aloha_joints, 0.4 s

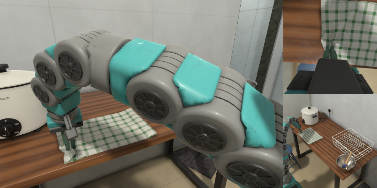R joints -23 8 -12 13 10 29 36, 538 354 18, 34 0 -94, 1 -100 0, 4. Torso joints 182. Camera 61 345 341, 84 -42 -34, -45 -89 -1
[-0.404, 0.135, -0.202, 0.222, 0.172, 0.505, 0.636, 0.05, 0.182]

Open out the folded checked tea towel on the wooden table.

[-0.399, 0.140, -0.203, 0.210, 0.168, 0.519, 0.641, 0.00, 0.182]
